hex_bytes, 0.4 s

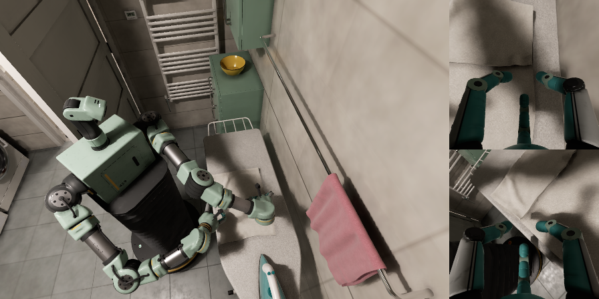R -93 1063 422, 20 63 75, 31 68 -66, 47, tips 0 -32 147, 27 16 146, -27 16 147. L 139 1060 474, 9 81 59, 71 -46 53, 47, tips 0 31 147, 27 -16 147, -27 -15 147. Camera 2005, -4 80 60, 100 4 0

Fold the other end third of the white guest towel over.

8208517466B16F34FCAAC80080080080080080080080080077E7C979687F71F9BDAB9800800800800800800800800800
